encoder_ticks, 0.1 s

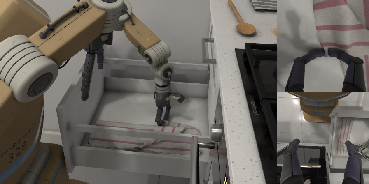R joints 164 -17 -114 47 56 116 -151, 327 44 834, -12 0 -99, 0 100 0, 126, tips 0 -74 146, 0 74 147. L joints -41 136 35 96 -49 14 -149, 494 396 439, 8 -3 -100, -31 -95 0, 8, tips 0 22 129, 0 -3 131. Torso joints 59. Camera 543 -623 1245, -13 83 -55, 99 15 0
3911,1852,750,2580,2687,3364,325,126,0,-74,146,0,74,147,1579,3601,2444,3137,1495,2205,354,8,0,22,129,0,-3,131,59

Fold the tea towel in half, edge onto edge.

3911,1852,750,2580,2687,3364,325,126,0,-74,146,0,74,147,1579,3601,2444,3138,1495,2203,355,0,0,15,128,0,1,128,59
